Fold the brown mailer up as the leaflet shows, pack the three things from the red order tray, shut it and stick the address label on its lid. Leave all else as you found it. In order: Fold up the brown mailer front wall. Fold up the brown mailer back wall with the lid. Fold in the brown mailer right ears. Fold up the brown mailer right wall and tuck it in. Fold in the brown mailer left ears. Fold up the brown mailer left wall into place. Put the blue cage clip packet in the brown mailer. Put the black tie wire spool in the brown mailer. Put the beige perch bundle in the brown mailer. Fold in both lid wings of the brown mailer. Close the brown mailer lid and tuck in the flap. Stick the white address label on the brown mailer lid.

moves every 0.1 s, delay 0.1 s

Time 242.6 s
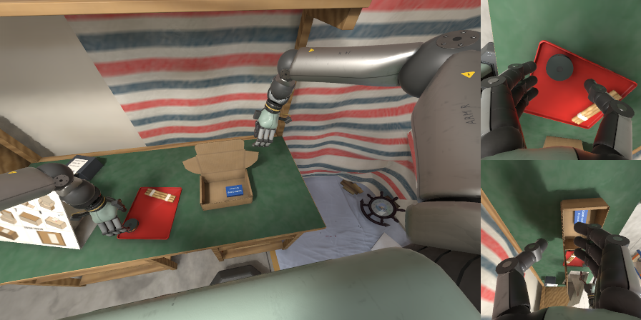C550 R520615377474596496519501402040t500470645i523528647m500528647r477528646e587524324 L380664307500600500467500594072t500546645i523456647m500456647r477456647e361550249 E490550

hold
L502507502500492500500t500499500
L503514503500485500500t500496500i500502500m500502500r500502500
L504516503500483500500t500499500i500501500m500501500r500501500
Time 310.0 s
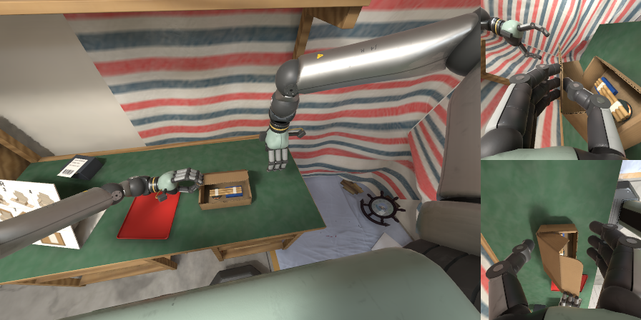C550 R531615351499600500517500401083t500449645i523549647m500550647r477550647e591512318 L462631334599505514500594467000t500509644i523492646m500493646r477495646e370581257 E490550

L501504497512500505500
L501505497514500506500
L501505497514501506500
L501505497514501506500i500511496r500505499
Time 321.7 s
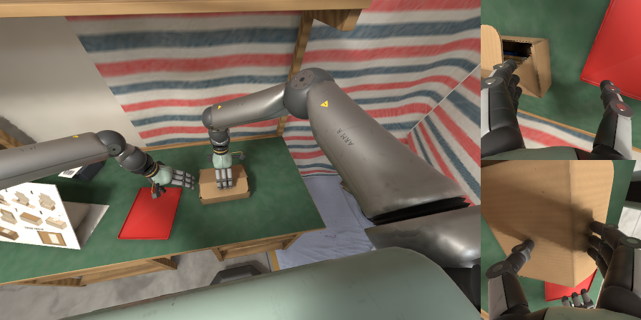C550 R484649350503598479515479403083t500449645i523550647m500550647r477550647e538539329 L433651339523597510404524487126t500573645i523428647m500428647r477428647e377551279 E490550

L502518508493496513500
L502512504495497508500
Ri500500499
hold
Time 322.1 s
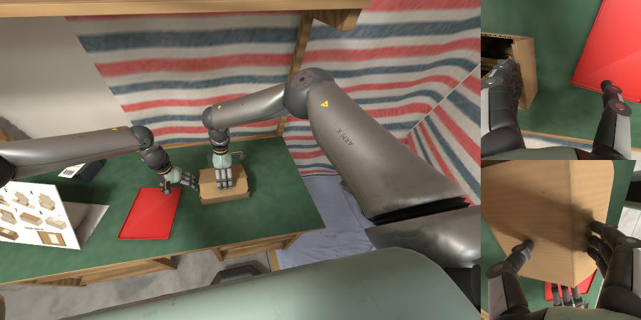C550 R483649349503598479515479403084t500449645i523550647m500550647r477550647e537539328 L433658341509600501402509481126t500573645i523428647m500428647r477428647e386552288 E490550

Rm500499500
Rr500499499
L501499500
hold
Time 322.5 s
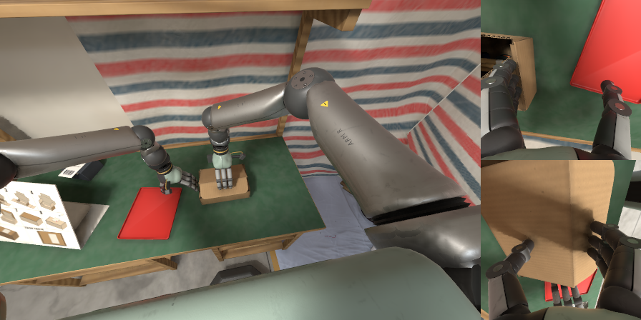C550 R484649350503598479515479403083t500448645i523550646m500550647r477550646e538539329 L433657341509600501402509481126t500573645i523428647m500428647r477428647e386552288 E490550

L501499500
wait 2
Rr500499501
hold
L501501499
L501504500
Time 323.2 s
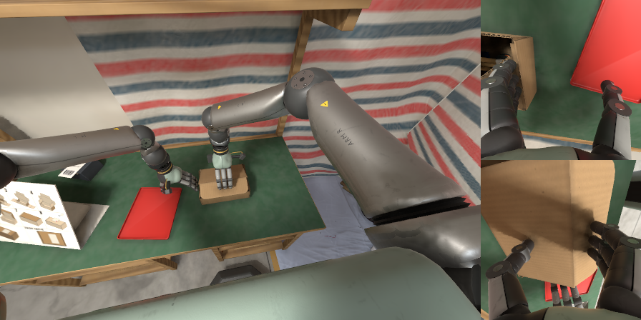C550 R483649350503598479515479403084t500448645i523550646m500550647r477550647e537539329 L433658341509600501402509481126t500573645i523428647m500428647r477428647e386552288 E490550

L502507500
L502507500
L501506499
L501504499
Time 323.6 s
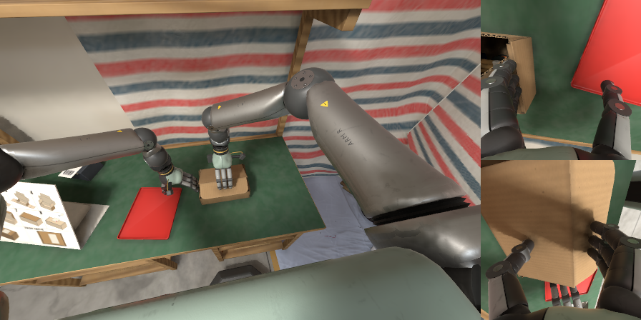C550 R483649349503598479515479403084t500448645i523550646m500550647r477550647e537539329 L433661341509600501402509481126t500573645i523428647m500428647r477428647e387554289 E490550

L501503499
L500503499
hold
Rr500498500 L500500499
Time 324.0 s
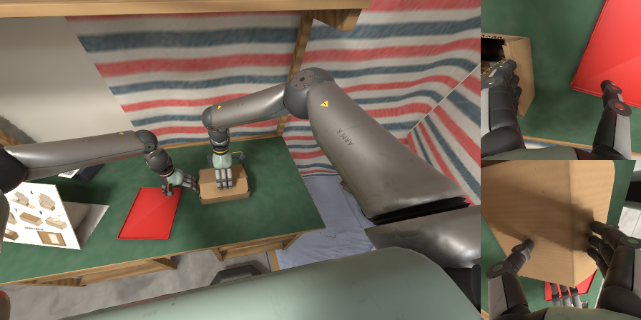C550 R483649350503598479515479403084t500448645i523550646m500550647r477550647e538539329 L433662341509600501402509481126t500573645i523428647m500428647r477428647e387555289 E490550

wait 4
Rr500499500
hold
hold
L502498499
L503498499
Rm500499500 L503500500
L502501499
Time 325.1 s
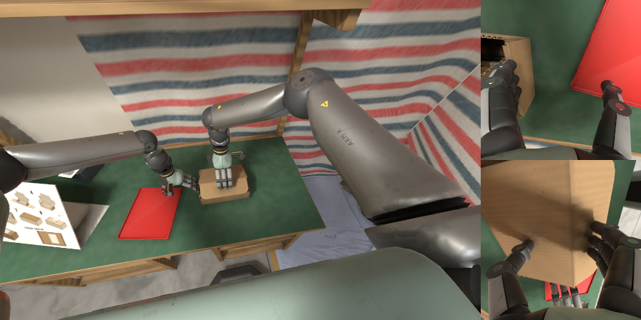C550 R483649350503598479515479403084t500448645i523550646m500550647r477550647e538539329 L434662341509600501402509481126t500573645i523428647m500428647r477428647e387555289 E490550

L500502499
L499503499
hold
Li500501500
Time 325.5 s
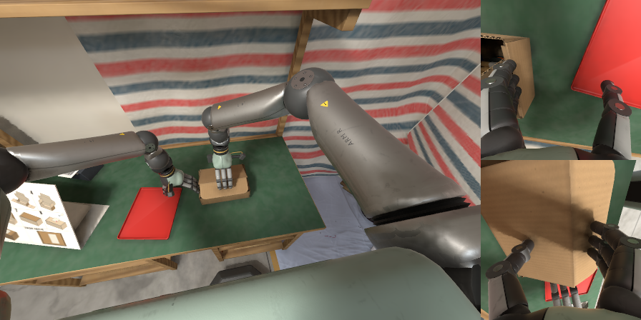C550 R483649350503598479515479403084t500448645i523550646m500550647r477550647e537539329 L433663342509600502402510481126t500573645i523427647m500427647r477427647e387556289 E490550

L501501499500500501500r500501500
hold
Rm500499500 Li500501500m500501500
L500502499
R501500499501500500500 L500503499r500501500
R500499499503498500500 Li500502500
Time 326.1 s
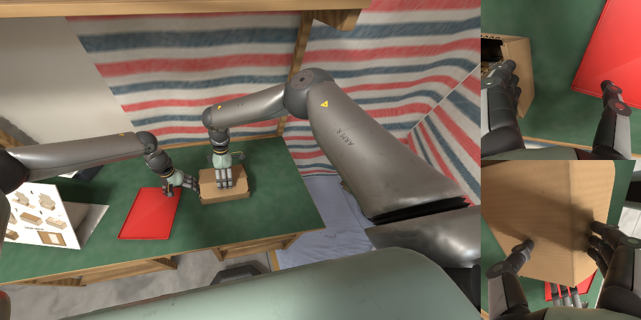C550 R483649350503598479515479403084t500448645i523550646m500550647r477550647e537539329 L433663342510600502402510481126t500573645i523427646m500427646r477427646e387556289 E490550

R499499500505496501500 Lm500502501r500502501
R499499500506497501500
R500499501505499501500i500500501 Lr500503501
R500499502505500501500i500499501 Li500503501m500503501
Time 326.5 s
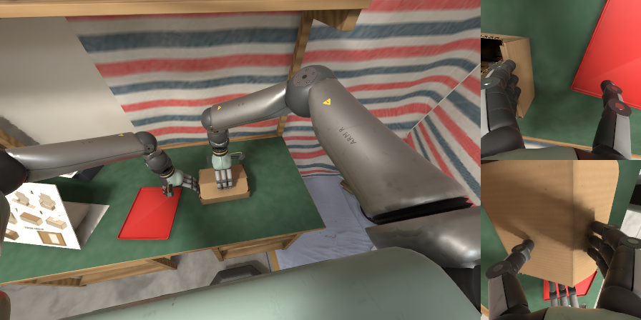C550 R483648350502599486519485403084t500449645i523551646m500551646r477550647e539538329 L433664342510599502402510481126t500573645i523427646m500427646r477427646e386556289 E490550

R500500502504500501500m500498500 Lr500503501
R501501502503500501500
R501502503503500500500i500497500
R501502503i500496500r500497500 Li500502501m500503501
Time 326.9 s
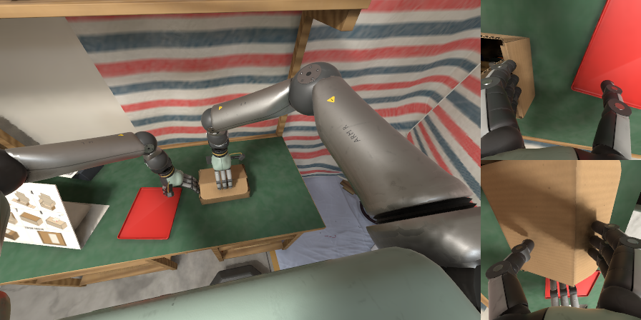C550 R483648351501600490519490402085t500449645i523552647m500551646r477551646e540537329 L433663342510599502402511481126t500573645i523428646m500427646r477428646e386556289 E490550

R500502503m500497500
R500502503501501501500 Li500502502
R500502503502501501500
Ri500496501m500497500
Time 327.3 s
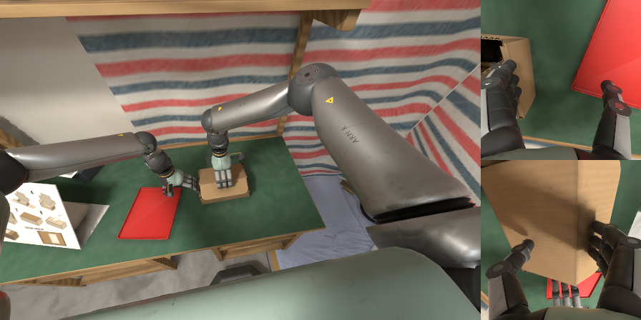C550 R482649352501600492519492402084t500449645i523551646m500551646r477551646e539538329 L433663342510599502402511481126t500573645i523428646m500428646r477428646e386556289 E490550

R501501501m500497500r500496500 Li500502501r500502501
hold
Ri500496500r500496501
R501501501500500500500
R500500500496499499500
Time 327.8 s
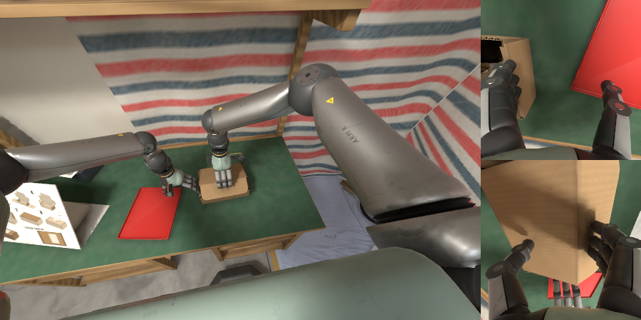C550 R482649352501600492519492402084t500448645i523550647m500550646r477550646e539538329 L433663342510599502402511481126t500573645i523427647m500428646r477428647e386556289 E490550

R500499499492498499500m500497501 Li500503500
R499498498491499498500
R499496497490499498500
R497492496490499498500i500499500m500501500
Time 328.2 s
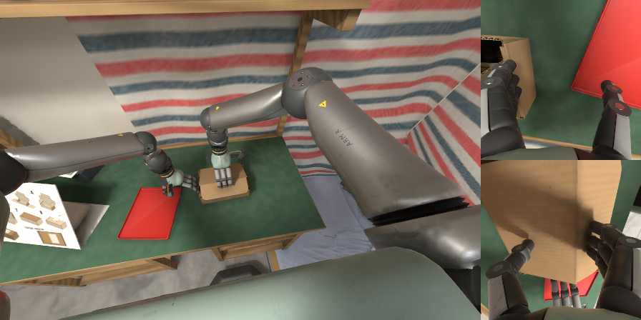C550 R482649352504598481520480404082t500448645i523548647m500548647r477548647e533540328 L433663342511599502402511481126t500573645i523428646m500428646r477428647e386556289 E490550

R496490496490500498500i500502500m500502500r500501500 Li500502501m500502502
R495490495492500498500r500502500e477511492
R494491494494500499500 Li500500501e506498505
R493492492i500502500m500501500 Li500498500m500504501r500503501
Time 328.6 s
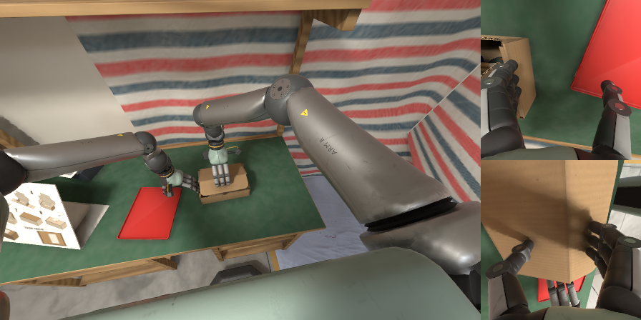C550 R480644350507595468520467408083t500448645i523549647m500549647r477548647e525542325 L433663342511599502402511481126t500573645i523430647m500427647r477427646e386555289 E490550

R492492490
R492494488
R492494488 Li500499499m500504501r500503501
R493495487501500500500
